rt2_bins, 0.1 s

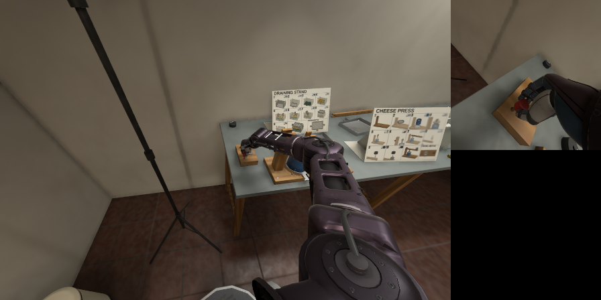R 584 -434 78, 0 0 -100, 98 -20 0, 14, tips 12 24 104, 21 50 106, 5 50 105, -8 34 51, -17 33 46. Base. Head -30 42. Camera 124 -46 637, 64 -37 -67, -50 -87 0

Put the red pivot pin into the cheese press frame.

0 128 128 128 128 128 128 255 128 129 127 128 128 127 128 128 128 128 128 128 128 128 128 128 128 128 128 128
